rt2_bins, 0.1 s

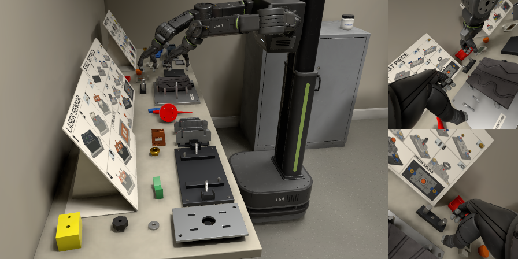R 678 40 89, -1 1 -100, 100 -1 -1, 37, tips 13 15 105, 18 64 105, 3 66 105, -10 64 102, -23 69 92. L 547 231 157, -3 -10 -99, -95 32 0, 57, tips 13 -4 104, 18 -74 106, 3 -74 105, -10 -75 102, -23 -75 92. Base. Camera 672 1728 644, -11 -88 -47, -99 13 0

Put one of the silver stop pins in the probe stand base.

0 133 129 123 128 128 128 153 128 128 128 128 128 128 128 128 128 128 128 128 128 128 128 127 133 129 129 128 122 73 128 128 128 128 128 128 128 128 128 128 128 128 128 128 128 128 128 128
